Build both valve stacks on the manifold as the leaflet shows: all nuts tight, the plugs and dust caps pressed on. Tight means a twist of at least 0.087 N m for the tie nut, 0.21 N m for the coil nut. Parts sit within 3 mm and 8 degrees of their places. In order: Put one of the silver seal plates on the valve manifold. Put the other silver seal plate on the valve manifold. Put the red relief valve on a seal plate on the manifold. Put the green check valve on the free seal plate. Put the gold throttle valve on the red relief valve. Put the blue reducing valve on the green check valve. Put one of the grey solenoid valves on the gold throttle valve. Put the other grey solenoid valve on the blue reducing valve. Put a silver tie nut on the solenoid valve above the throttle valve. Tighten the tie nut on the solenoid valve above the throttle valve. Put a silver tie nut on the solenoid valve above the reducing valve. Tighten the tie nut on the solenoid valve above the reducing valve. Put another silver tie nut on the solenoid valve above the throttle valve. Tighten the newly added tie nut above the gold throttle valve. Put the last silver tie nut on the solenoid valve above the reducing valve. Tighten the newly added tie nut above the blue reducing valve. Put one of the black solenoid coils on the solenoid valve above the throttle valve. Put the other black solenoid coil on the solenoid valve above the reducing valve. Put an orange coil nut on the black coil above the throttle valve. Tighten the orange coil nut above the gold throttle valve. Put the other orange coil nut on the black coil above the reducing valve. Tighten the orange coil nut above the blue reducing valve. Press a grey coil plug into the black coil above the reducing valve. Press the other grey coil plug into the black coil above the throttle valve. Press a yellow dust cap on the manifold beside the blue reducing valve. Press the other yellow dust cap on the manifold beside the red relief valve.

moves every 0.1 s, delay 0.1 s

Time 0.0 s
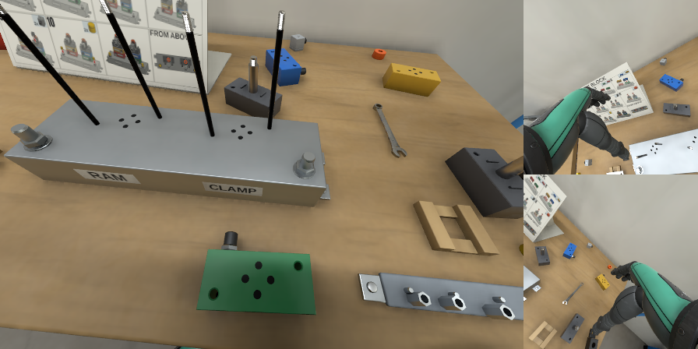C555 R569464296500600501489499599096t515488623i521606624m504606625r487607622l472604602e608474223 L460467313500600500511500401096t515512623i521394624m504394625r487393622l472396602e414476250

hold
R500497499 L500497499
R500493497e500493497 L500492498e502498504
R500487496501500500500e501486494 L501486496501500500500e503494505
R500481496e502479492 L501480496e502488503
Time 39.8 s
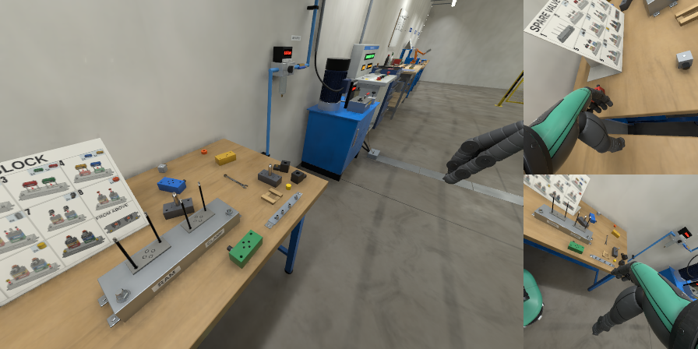C536 R576535287500600500441500580096t515488623i521606624m504606625r487607622l472604602e623560246 L310604232498600491478491403068t515494624i521412625m504412625r487412622l472409609e379547187

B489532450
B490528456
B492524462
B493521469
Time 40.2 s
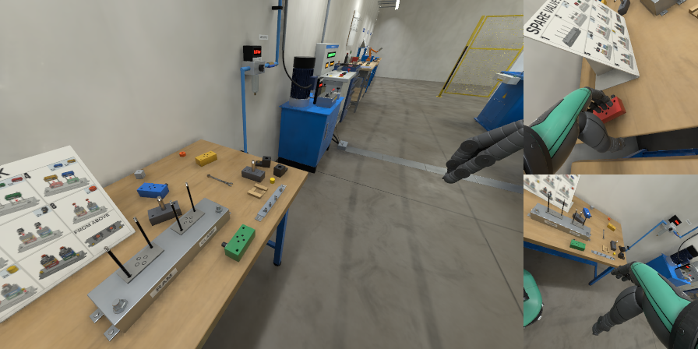C536 R575535287500600500441500580096t515488623i521606624m504606625r487607622l472604602e623560244 L310604232498600491478491403068t515494624i521412625m504412625r487412622l472409609e378547188

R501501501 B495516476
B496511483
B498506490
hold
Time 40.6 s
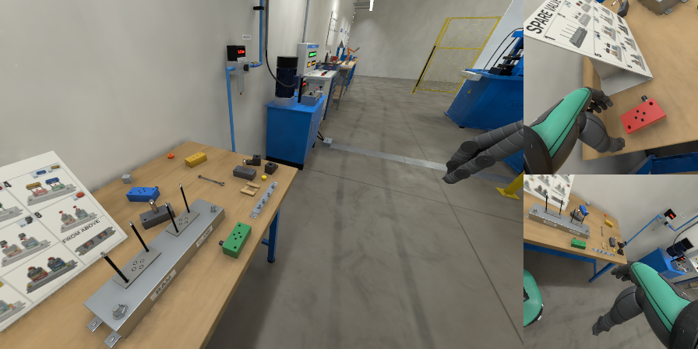C536 R575535287500600500441500580096t515488623i521606624m504606625r487607622l472604602e624560245 L310604232498600491478491403068t515494624i521412625m504412625r487412622l472409609e380547187

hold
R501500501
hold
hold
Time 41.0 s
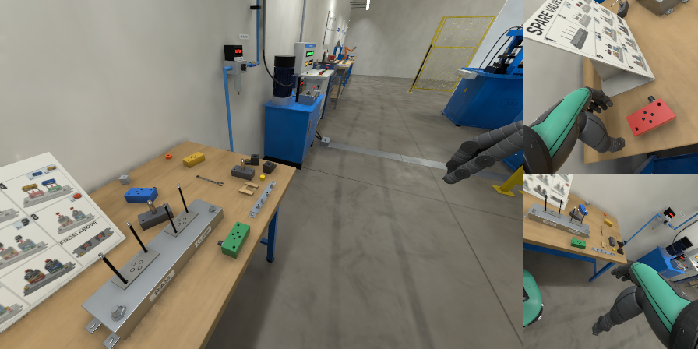C536 R575535287500600500441500580096t515488623i521606624m504606625r487607622l472604602e623560245 L310603232498600491478491403068t515494624i521412625m504412625r487412622l472409609e379547186

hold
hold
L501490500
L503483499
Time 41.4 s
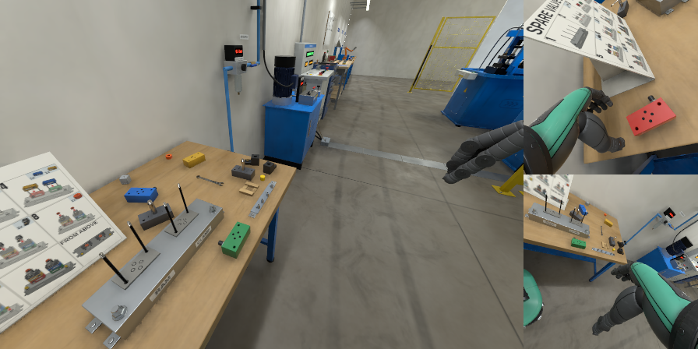C536 R575535287500600500441500580096t515488623i521606624m504606625r487607622l472604602e623560246 L310603232498600491478491403068t515494624i521412625m504412625r487412622l472409609e379547186

L514488492500501500500
L525500486500502500500
L530509484500502500500
L528512486500502500500
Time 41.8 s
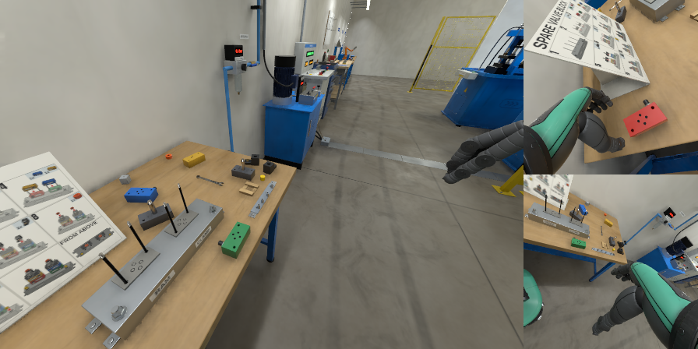C536 R575535287500600500441500580096t515488623i521606624m504606625r487607622l472604602e623560246 L317600229498600491476491403068t515494624i521412625m504412625r487412622l472409609e385548176

L520511490
L513508494500501499500
L506504497
hold
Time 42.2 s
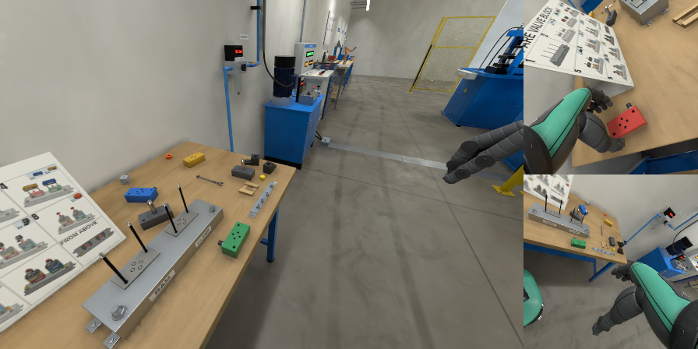C536 R575535287500600500441500580096t515488623i521606624m504606625r487607622l472604602e623560246 L324604225497600491474491404068t515494624i521412625m504412625r487412622l472409609e390549170

hold
hold
L500510500
L499520500t500497500i500503500m500503500r500502500l500503501
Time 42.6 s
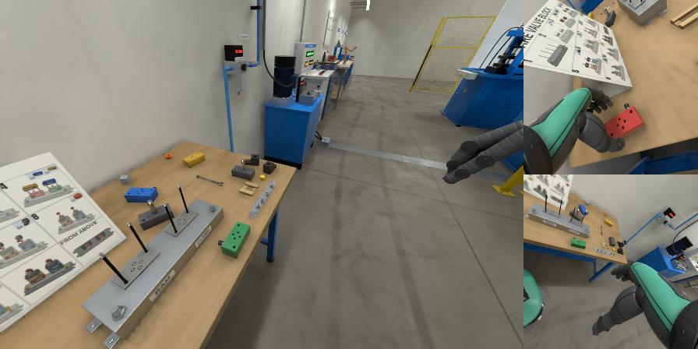C536 R575535287500600500441500580096t515488623i521606624m504606625r487607622l472604602e623560246 L324605225498600491474491404068t515494624i521412625m504412625r487412622l472409609e390550170

L499526500t500495500i500502500m500501500r500504500l500505501
L499525501t501483499i500508500m500504500
L500521500t500499500i500501500m500501500l500502500
L500515500t501487499i500508500m500506500
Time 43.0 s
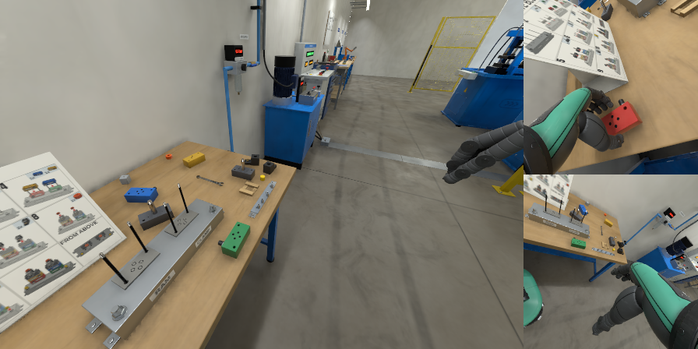C536 R575535287500600500441500580096t515488623i521606624m504606625r487607622l472604602e623560246 L324616225498600491474491404052t515484624i521418625m504415625r487415622l473414610e389552172

L500508500t500506500i500499500m500501500
L500503500t500505500m500501500
Lt499509500i500496500
Lt500497500i500504500m500503500r500503500l500502500
